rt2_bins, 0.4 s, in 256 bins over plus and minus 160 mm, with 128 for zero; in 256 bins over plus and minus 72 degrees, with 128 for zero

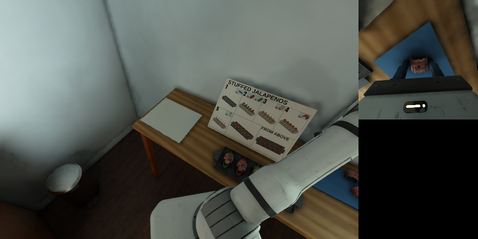R 231 -574 844, 0 0 -100, 31 -95 0, 55. Base. Head -9 48. Camera 1 137 1568, 65 -11 -75, -16 -99 0

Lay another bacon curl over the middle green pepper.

0 128 128 128 128 128 128 165 128 128 128 128 128
